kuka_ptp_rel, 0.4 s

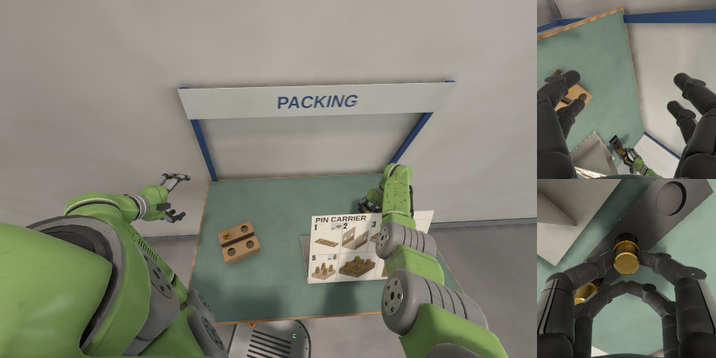R joints 12 45 5 36 147 105 72, 643 -316 70, 0 0 -100, 46 89 0, 18, tips 19 -17 145, 18 18 146, -18 5 142, -18 -5 142. L joints 58 -25 43 129 101 -148 -150, 372 379 332, 71 0 -71, 71 0 71, 103, tips 19 60 147, 18 -59 147, -18 -59 146, -18 59 146. Torso joints 840. Base. Head 14 50. Camera 108 19 832, 62 16 -77, 24 -97 0

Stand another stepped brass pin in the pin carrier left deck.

R: PTP_REL {A1 0.04, A2 -0.72, A3 1.02, A4 0.81, A5 -0.71, A6 1.50, A7 -0.75}
R: GRIP(4.4)
R: SET_thumb({thumb_x 0.1, thumb_y -5.4, thumb_z 3.8})
R: SET_index({index_x 0.0, index_y 6.7, index_z 4.8})
R: SET_middle({middle_x 0.0, middle_y 7.0, middle_z 3.9})
R: SET_ring({ring_x 0.0, ring_y -6.4, ring_z 3.7})
L: PTP_REL {A1 0.07, A2 -0.04, A3 0.03, A4 0.01, A5 0.08, A6 -0.03, A7 -0.01}
L: GRIP(102.9)
